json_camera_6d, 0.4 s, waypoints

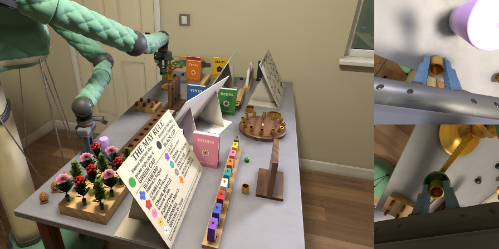R -156 -362 1917, -1 88 47, 84 -25 49, 26. L -451 107 1344, 0 88 47, -4 47 -88, 27. Base. Camera 750, 0 -88 -47
{"right": {"position": [-0.156, -0.362, 1.917], "rotation": [-0.547, -0.394, 0.739, 0.837, -0.252, 0.485], "gripper": 0.026}, "left": {"position": [-0.451, 0.107, 1.344], "rotation": [0.999, 0.020, -0.030, -0.036, 0.467, -0.884], "gripper": 0.027}, "base": [0.000, 0.000, 0.000]}

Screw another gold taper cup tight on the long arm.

{"right": {"position": [-0.156, -0.362, 1.918], "rotation": [-0.214, -0.458, 0.863, 0.977, -0.094, 0.192], "gripper": 0.017}, "left": {"position": [-0.451, 0.107, 1.344], "rotation": [0.999, 0.019, -0.031, -0.036, 0.466, -0.884], "gripper": 0.017}, "base": [0.000, 0.000, 0.000]}
